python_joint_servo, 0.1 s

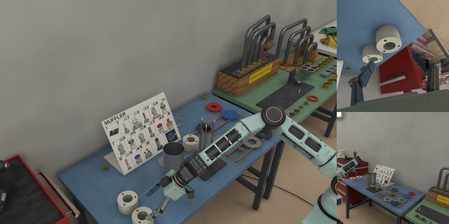R joints -4 64 63 86 -92 33 49, 573 516 127, 42 52 -74, -78 62 0, 110. Torso joints 282. Base. Camera -68 1009 1144, 60 -57 -57, -69 -73 0
arm.servo_j([-0.069, 1.111, 1.096, 1.508, -1.614, 0.578, 0.847])
arm.gripper.move(0.110)
torso.move(0.282)
base.move(0.000, 0.000, 0.000)

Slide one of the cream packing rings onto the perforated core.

arm.servo_j([-0.112, 1.142, 1.064, 1.461, -1.675, 0.563, 0.912])
